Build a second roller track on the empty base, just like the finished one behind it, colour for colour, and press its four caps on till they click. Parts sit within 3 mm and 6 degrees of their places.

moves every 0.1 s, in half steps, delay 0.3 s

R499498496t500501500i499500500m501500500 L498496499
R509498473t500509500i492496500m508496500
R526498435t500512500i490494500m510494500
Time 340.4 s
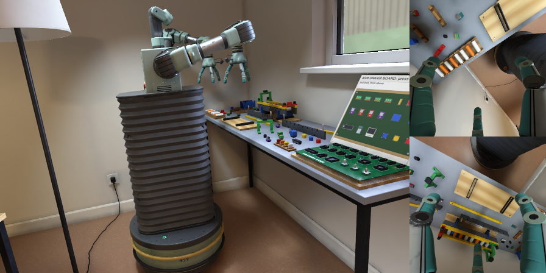C514 R546524654500600500480500598142t500418647i571541647m429541647e545468584 L507525735500600500520500402142t500582647i571459647m429459647e443445757

R543498396t500511500i491494500m509494500 L499498496
R553498370t500507499i491495499m509495499
R560500358t500506500i491495500m509495500
R561500354t500505500i491495500m509495500
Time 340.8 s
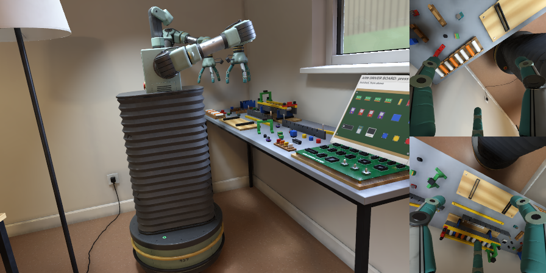C514 R548524650500600500480500598127t500429647i562536647m438536647e545468581 L507525736500600500520500402142t500582647i571459647m429459647e443445757

R561502354500490500500t500506500i490494500m510494500
R561502354500476500500t500507500i490494500m510494500
R561506354500458500500t500508500i490494500m510494500
R562506351500440500500t500508500i490494500m510494500 L498496499
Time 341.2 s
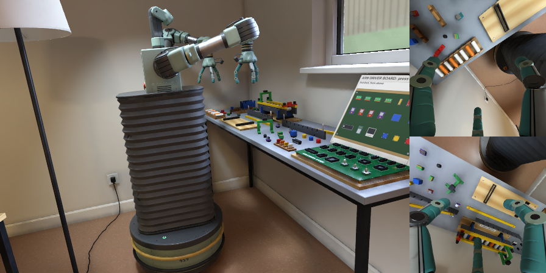C514 R558524629500600500480500598105t500436647i551530647m449530647e545468562 L507525735500600500520500402142t500582647i571459647m429459647e443445757

R562508351499426498500t500508500i490494500m510494500
R562510351499416498500t500508500i490494500m510494500
R562514353499410498500t500509500i489494500m511494500
R562516353498408499500t500512500i489494500m511494500
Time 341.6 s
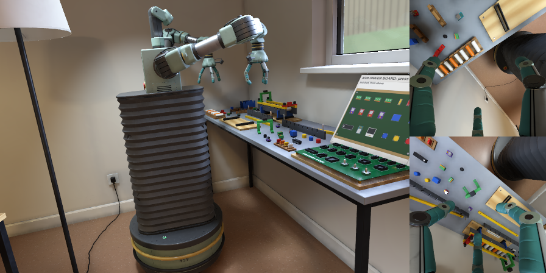C514 R567525607499600501459499591080t500446647i539522647m461522647e540469544 L507525735500600500520500402142t500582647i571459647m429459647e443445757

R561520354498408499500t500512500i489494500m511494500
R561524356498408499500t500512500i495497500m505497500
R559530356499408498500t500512500i495497500m505497500
R560538358499410498500t500512500
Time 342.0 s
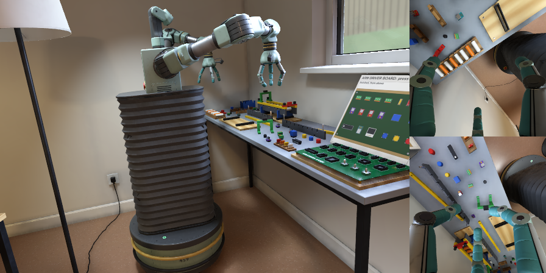C514 R577527585500600500423500564052t500459647i526515647m474515647e534469530 L507524735500600500520500402142t500582647i571459647m429459647e443445757

R558548360499412498500t500506498i490494496m510494496
R556562367498416499500t500503500i499499500m501499500
R547574388498428499500t500502500
R533584415498444499500
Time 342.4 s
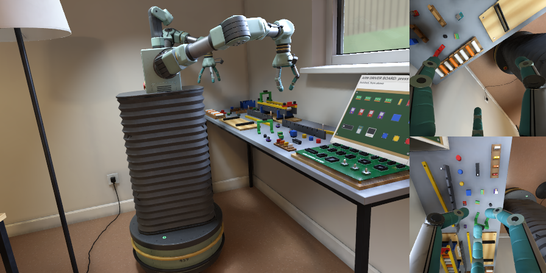C514 R587532564500600500402500522032t500474647i520512647m480512647e530471522 L507524735500600500520500402142t500582647i571459647m429459647e443445757

R519572445499464498500i502501500m498501500
R509548471
hold
hold
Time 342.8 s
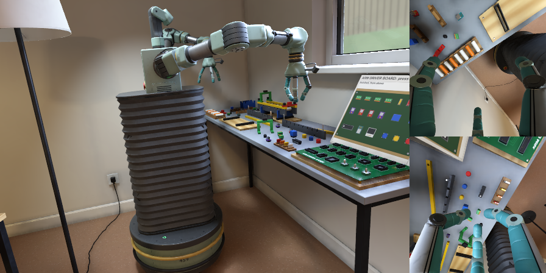C514 R594544547500600500401500486029t500477646i519511647m481511647e529477519 L507524735500600500520500402142t500582647i571459647m429459647e443445757

hold
hold
hold
hold
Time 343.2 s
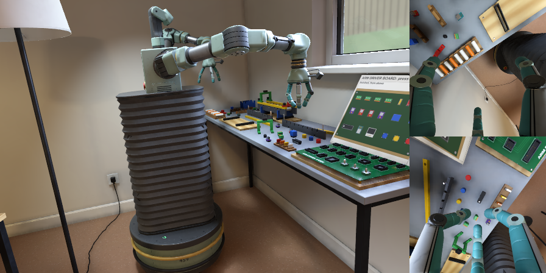C514 R595548545500600500402500480030t500477646i520511646m480511646e529480518 L507524735500600500520500402142t500582647i571459647m429459647e443445757

R496496501
hold
R496494499
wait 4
L496498501500498500500
L492498502498496501500
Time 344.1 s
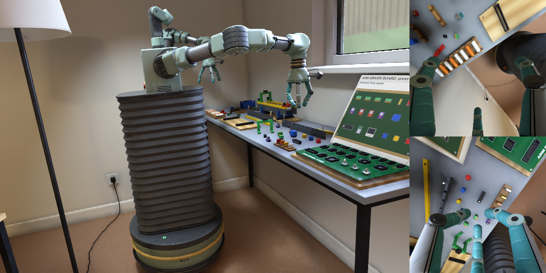C514 R594548545501600500402501480030t500477646i520511646m480511646e529480518 L507524735500600500520500402142t500582647i571459647m429459647e443445757

L489498505498490499500
L484498508496484499500
L478500512493476498500
L473500513489470499500
L466502513485464500500
L464506512484458500500e457532518
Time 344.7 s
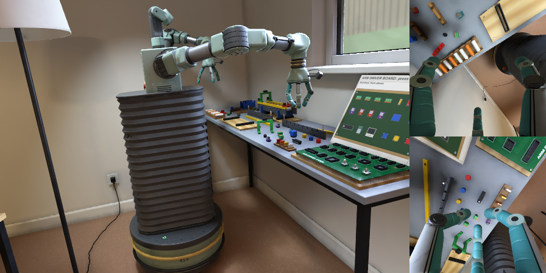C514 R595548545501600500402501480030t500477646i520511646m480511646e529480518 L506524735500600499524499403142t500582647i571459647m429459647e441446757

L461510510480454503500
R498498501 L460514506478450504500
L459516501474448505500
L461520492470446506500
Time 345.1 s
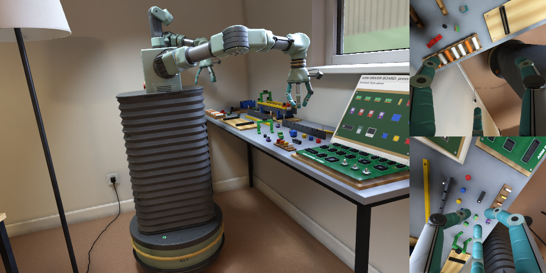C514 R594548545501600500402501480030t500477646i520511646m480511646e529480518 L502525737501600493540493409142t500582647i571459647m429459647e435450760

L462524483465446509500
L466528474462446512500e465590526
L472530464459446517500e472598526
L479530452458450520500e482606525
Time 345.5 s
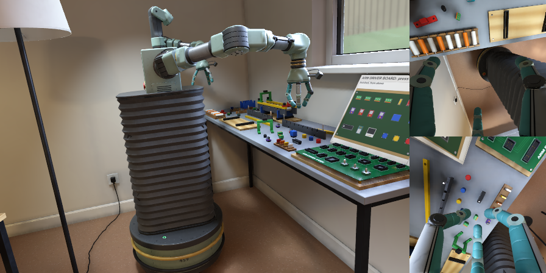C514 R595548545501600500402501480030t500477646i520511646m480511646e529480518 L496527738503598481563483424142t500582647i571459647m429459647e426458764

L487528441457454524500e496610524
L492526430456460528500e510612522
L499522419457464532500e528618521
L503516410458470536500e544618517
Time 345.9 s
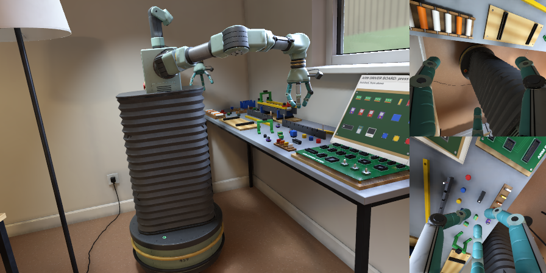C514 R594548545501600500402501480030t500477646i520511646m480511646e529480518 L492532733505592462583475450142t500582647i571459647m429459647e420472767

Re501500504 L510510406462478537500e561614513
L515506409469484537500e577602509
L526502417480490534500e590592503
L535502429492492531500e603574498
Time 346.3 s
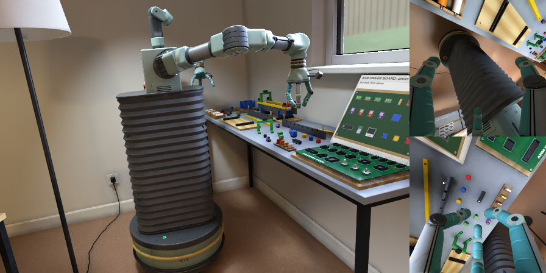C514 R595548545501600500402501480030t500477646i520511646m480511646e529480518 L492536721501582442594480474142t500582647i571459647m429459647e422488770

L545500443505494526500e612556493
L553500451514494521500e615534490
L557496456523496517500e621516487
L560492459528494513500e622500482
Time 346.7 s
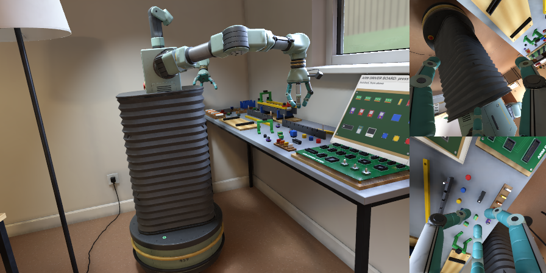C514 R595548545501600500402501480030t500477646i520511646m480511646e529480518 L495536708492572432598495483142t500582647i571459647m429459647e434502771

L561488463532494510500e619484479
L559482466535492507500e617472473
L558478468539490506500e609458473
L554474471540488504500e605448468
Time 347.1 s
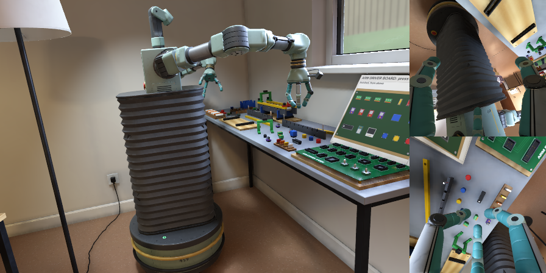C514 R595548545501600500402501480030t500477646i520511646m480511646e529480518 L503537701486577438599507486142t500582647i571459647m429459647e451506770

L554472475542488501500e598440466
Re506502507 L550468478541488497500e588434464
L545464484540486496500e577428463
L542464487540484494500e570430461
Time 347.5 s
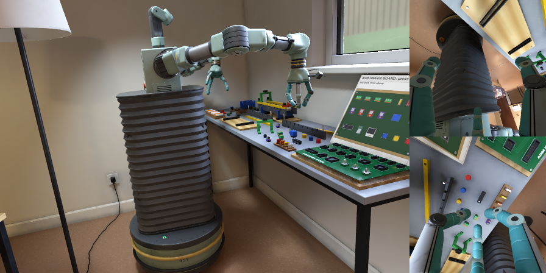C514 R595548545501600500402501480030t500477646i520511646m480511646e529480518 L512535697485587453599513492142t500582647i571459647m429459647e467501766

L539462490537484492500e560428461
L535462493535484491500e552428461
L532464496532484489500e544436463
L526466497528484490500e536440466
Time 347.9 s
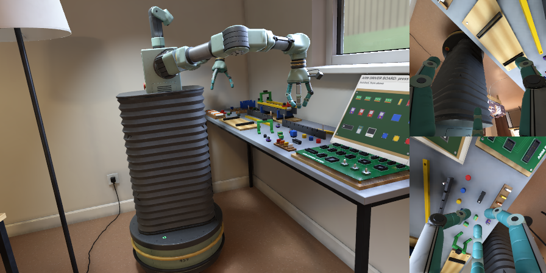C514 R595548545501600500402501480030t500477646i520511646m480511646e529480518 L520530694488595471599513502142t500582647i571459647m429459647e480491761

L522468498525486491500e529446470
L518472499521488492500e522450473
L515476502519490493500
L511480501515492494500
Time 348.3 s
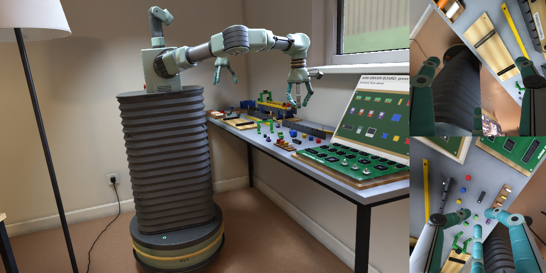C514 R595548545501600500402501480030t500477646i520511646m480511646e529480518 L526525694494599488599507512142t500582647i571459647m429459647e486481755

hold
hold
hold
L498496501
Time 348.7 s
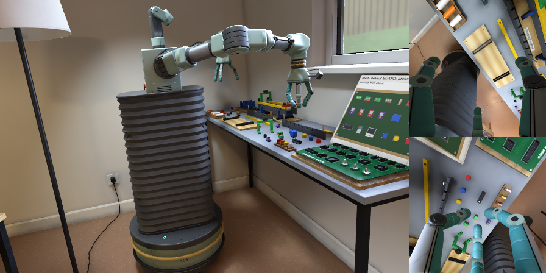C514 R595548545501600500402501480030t500477646i520511646m480511646e529480518 L529522694498600498598502519142t500582647i571459647m429459647e489474752

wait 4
L496496501
hold
hold
hold
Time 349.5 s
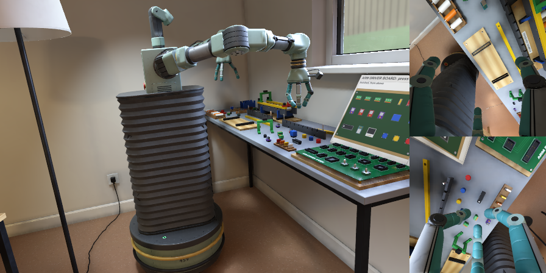C514 R595548545501600500402501480030t500477646i520511646m480511646e529480518 L529521694499600500598501520142t500582647i571459647m429459647e490473751

hold
B503505502
B510516506
L498500507499500498500 B518530510
B525542514
B528549517
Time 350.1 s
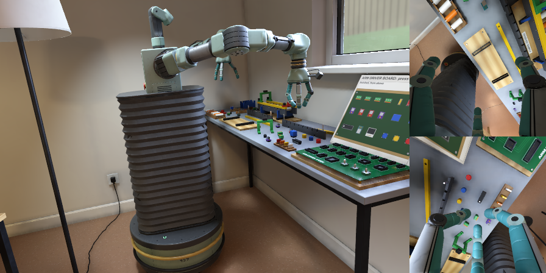C514 R595548546501600501402501480030t500477646i520511646m480511646e529480519 L529520695499600500598500520142t500582647i571459647m429459647e490473752

B528549517
B524542515
B518531511
B510516506
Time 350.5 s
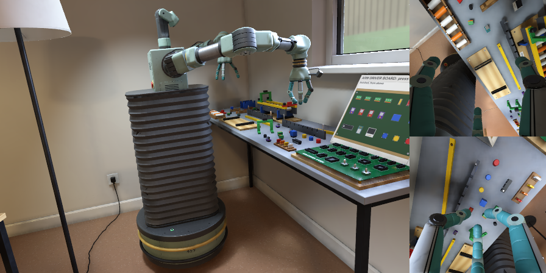C514 R605548573500600500403500476030t500477646i520511646m480511646e539480540 L533521720500600500597500524142t500582647i571459647m429459647e490473771

L496492485
hold
hold
hold
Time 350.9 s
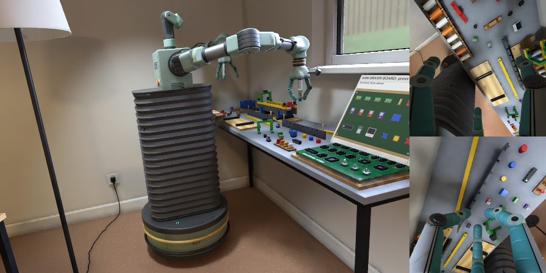C514 R610548590501600499404500473030t500477646i520511646m480511646e546480557 L534521734500600499596500527142t500582647i571459647m429459647e490473787

hold
hold
hold
R495496497500500500500
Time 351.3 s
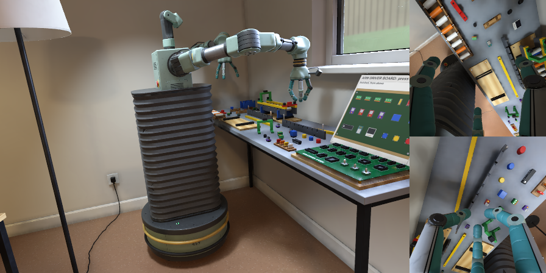C514 R610548588501600500404501473030t500477646i520511646m480511646e546480557 L534520732500600500596500527142t500582647i571459647m429459647e490473787

hold
hold
hold
hold
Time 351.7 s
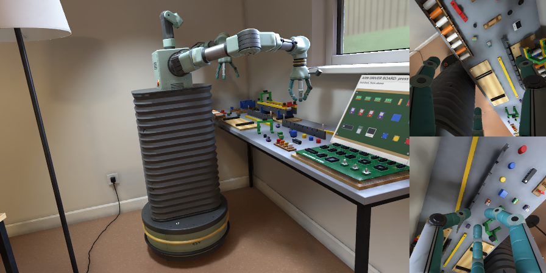C514 R610548588500600500404500473030t500477646i520511646m480511646e547480557 L534521733500600500596500527142t500582647i571459647m429459647e490473787

L508498523500494500500t500494500i495503500m505503500
L520498544501488498500t500488500i489506500m511506500
L530500565501482498500t500489500i490506500m510506500
L534502574501478496500t500491500i491505500m509505500
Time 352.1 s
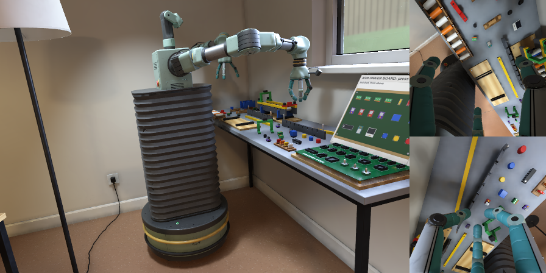C514 R610548588500600500404500473030t500477646i520511646m480511646e546480557 L534521733500600500596500527142t500582647i571459647m429459647e490473787

L537502579501472496500t500494500i490506500m510506500
L538502581501470496500t500495500i490506500m510506500
L538504581500466494500t500495500i491505500m509505500
L538504581500464494500t500493500i490506500m510506500
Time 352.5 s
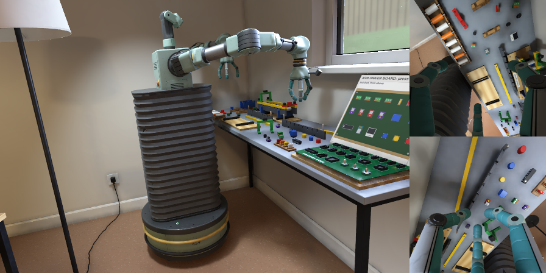C514 R610548588500600500404500473030t500477646i520511646m480511646e546480557 L539521742501600500594499535118t500568647i558466647m442466647e488473789

L538506581500460494500t500492500i490506500m510506500
L539508583500458494500t500492500i490506500m510506500
L539510583500458492500t500491500i490506500m510506500
L538512581500458492500t500491500i490506500m510506500
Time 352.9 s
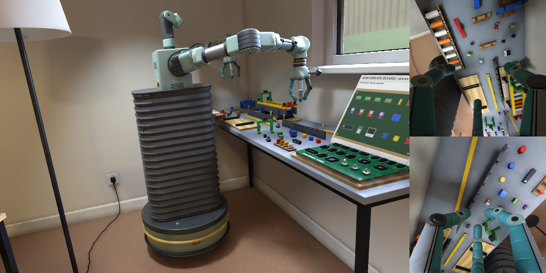C514 R610548588500600500404500473030t500477646i520511646m480511646e546480557 L545522754504600501586497551094t500560647i546474647m454474647e485474791

L538512581500456492500t500492500i489506500m511506500
L538514581500456492500t500489500i489506500m511506500
L538516581500456492500t500488500i490506500m510506500
L539520579500456492500t500487500i495503500m505503500
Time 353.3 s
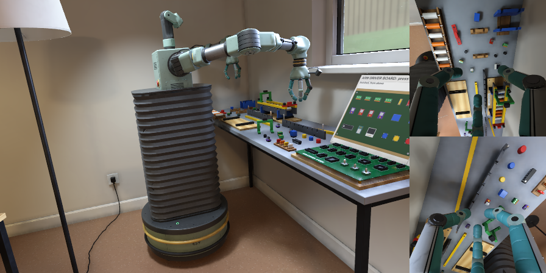C514 R610548588500600500404500473030t500477646i520511646m480511646e546480557 L551523766507600501572494569068t500549647i534481647m466481647e483476792

L537522579498456492500t500487500i496502500m504502500
L537526577497456490500t500497499i496502499m504502499
L537528577497456490500t500491496i486508494m514508494
L536532575497456490500t500497499i498501499m502501499
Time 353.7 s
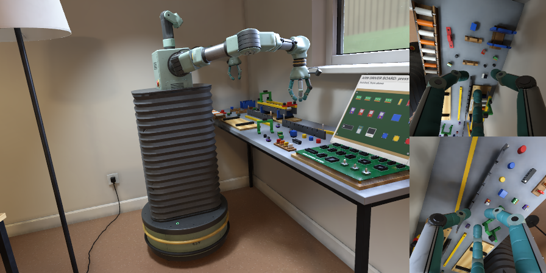C514 R610548588500600500404500473030t500477646i520511646m480511646e546480557 L558526778510599503554492584043t500534647i523486647m476486647e483479792

L534536574497456490500t500491498i492505497m508505497
L533542570496456491500t500501502i507496503m493496503
L532546568496458491500t500500501i501499501m499499501
L530550567496458491500t500502502i507496502m493496502
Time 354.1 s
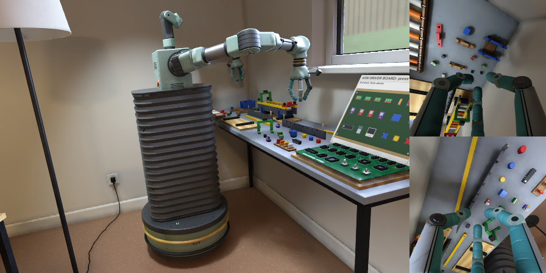C514 R610548588500600500404500473030t500477646i520511646m480511646e546480557 L564531790514599504533492594026t500526645i516491644m484491644e485483792

L528556561496458491500i504498501m496498501
L525562555496458491500
L523568550496460491500
L520572544496462491500
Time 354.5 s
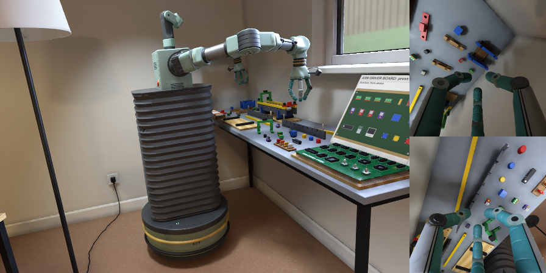C514 R610548588500600500404500473030t500477646i520511646m480511646e546480557 L569538800517598504511494599031t500525647i519489646m481489646e489487791

L516576537496466491500
L512580530496470493500
L508578523497476495500
L504574515497480495500
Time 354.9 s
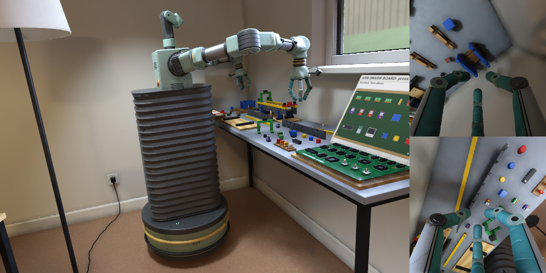C514 R610548588500600500404500473030t500477646i520511646m480511646e546480557 L573549808520598505490496599034t500526647i521488647m479488647e492494789

L503568510497484497500
L500562506497486497500
L499544502
hold
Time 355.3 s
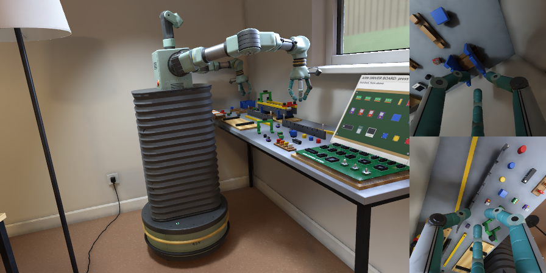C514 R610548588500600500404500473030t500477646i520511646m480511646e546480557 L575561812522597506477499597034t500526647i521488647m479488647e494501787

hold
hold
hold
hold
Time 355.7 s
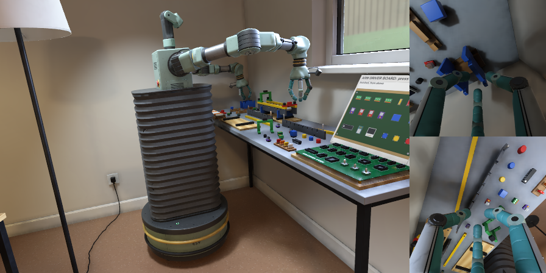C514 R610548588500600500404500473030t500477646i520511646m480511646e546480557 L576568813523597506473501596034t500525647i521488647m479488647e495506786

hold
hold
L497496497
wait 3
L497508497501500498500
L498522494
L497544495
L497558497
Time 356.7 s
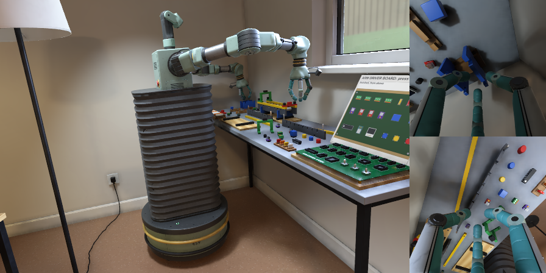C514 R610548588500600500404500473030t500477646i520511646m480511646e546480557 L576568812523597506473500596034t500526647i521488647m479488647e495506786

L498550499
hold
hold
hold
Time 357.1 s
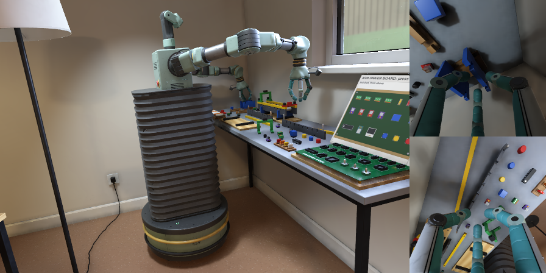C514 R610548588500600500404500473030t500477646i520511646m480511646e546480557 L576573812524597507473500596034t500525647i521488647m479488647e494509786

hold
hold
Lt500491500i493504500m507504500
Lt500497499i497502499m503502499
